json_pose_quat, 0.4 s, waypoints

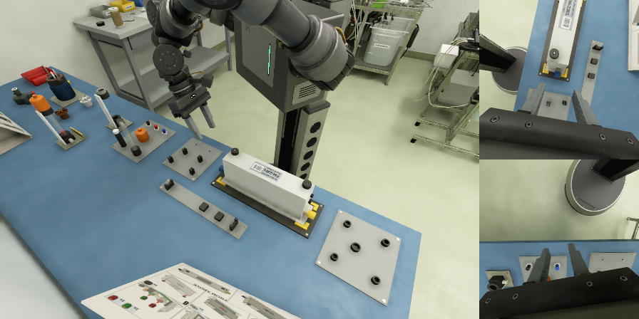R 391 -179 132, 0 0 -100, -65 76 0, 34. L 404 160 193, -18 34 -92, 88 47 0, 50. Base. Camera 540 680 623, -29 -62 -73, -89 46 -4
{"right": {"position": [0.391, -0.179, 0.132], "rotation": [0.001, 0.346, -0.938, 0.000], "gripper": 0.034}, "left": {"position": [0.404, 0.160, 0.193], "rotation": [0.169, -0.503, -0.842, -0.100], "gripper": 0.050}, "base": [0.000, 0.000, 0.000]}

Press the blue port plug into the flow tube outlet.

{"done": true}
